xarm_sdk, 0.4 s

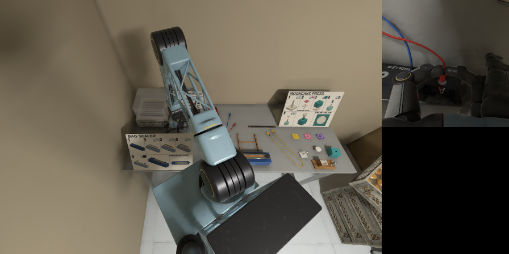R 617 -85 39, 11 -3 -99, 41 91 2, 0, tips 0 -15 157, 30 99 175, 0 8 159, -30 108 171. Base. Head -32 57. Camera -1 167 1094, 46 -28 -84, -52 -85 0
arm.set_servo_cartesian([617.5, -85.4, 39.1, 178.9, 6.7, 155.4])
arm.set_gripper_position(0)
arm.move_thumb(0.0, -14.8, 157.0)
arm.move_index(30.3, 99.0, 175.1)
arm.move_middle(0.0, 7.9, 158.9)
arm.move_ring(-30.3, 107.6, 170.6)
base.move(0.0, 0.0, 0.0)
head.move(-31.6, 57.3)

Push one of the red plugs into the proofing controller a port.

arm.set_servo_cartesian([624.6, -88.4, 38.8, 178.9, 6.8, 155.5])
arm.move_thumb(0.0, -2.7, 149.6)
arm.move_index(30.3, 98.9, 175.2)
arm.move_middle(0.0, -10.4, 146.5)
arm.move_ring(-30.3, 107.8, 170.6)
base.move(0.1, 0.0, 0.0)
